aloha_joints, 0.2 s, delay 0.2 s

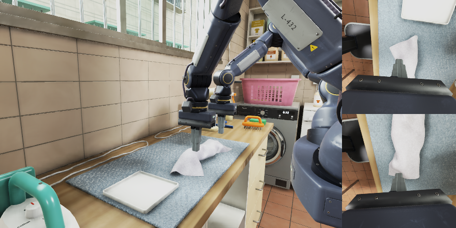R joints 11 40 25 106 -47 52 -45, 450 -157 84, 0 0 -100, 100 0 0, 0. L joints -8 41 10 103 -36 48 -47, 451 100 84, 0 0 -100, 100 0 0, 0. Torso joints 525. Base. Camera 187 697 305, 51 -84 -17, -86 -52 1
[-0.137, 0.720, 0.177, 1.803, -0.628, 0.832, -0.817, 0.00, 0.193, 0.690, 0.443, 1.847, -0.827, 0.915, -0.793, 0.00, 0.525, 0.000, 0.000, 0.000]

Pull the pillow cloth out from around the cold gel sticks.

[-0.196, 0.726, 0.082, 1.942, -0.761, 0.623, -0.667, 0.36, 0.174, 0.669, 0.363, 1.999, -0.977, 0.723, -0.645, 0.36, 0.525, 0.000, 0.000, 0.000]
